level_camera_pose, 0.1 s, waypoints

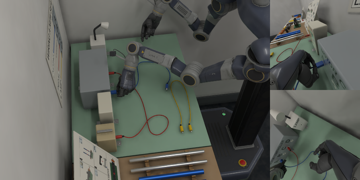R 29 1167 1316, -22 41 -88, -44 77 47, 15, tips 15 26 124, 15 68 125, 6 43 74, -10 40 66, -21 39 59. L -109 1264 1023, -43 90 -6, -13 1 99, 0, tips 18 -38 105, 19 -55 107, 6 -44 67, -10 -40 59, -21 -40 54. Base. Camera 1306, -1 77 64, 100 2 0
R507792579478541412456577547015t500500500i500500500m500500500r500500500l500500500 L473816506457590494487501599000t500500500i500500500m500500500r500500500l500500500 B500500500

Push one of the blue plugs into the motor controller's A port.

R507792579477541412457577547015t499500500i499500500m500500499r500501500l500500499 L473815506457590495487500599013t499512502i498486501m500499504r500499505l500500506 B499501500
